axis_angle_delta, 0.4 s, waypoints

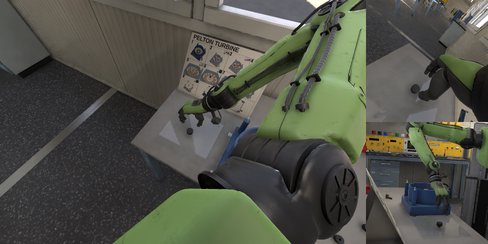R 376 -293 104, -1 0 -100, 87 49 -1, 52, tips 15 13 124, 24 80 125, 6 80 125, -10 40 66. Base. Head -37 57. Camera 106 -43 674, 43 -33 -84, -61 -80 0

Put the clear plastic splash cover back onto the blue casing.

position: 0.3 0.2 -7.8; rotation: -0.32 -0.91 -0.26 0.4; gripper: 5.3; thumb: 0.0 0.0 0.0; index: 0.0 0.0 0.0; middle: 0.0 0.0 0.0; ring: 0.0 0.0 0.0
base: 0.0 0.0 0.0
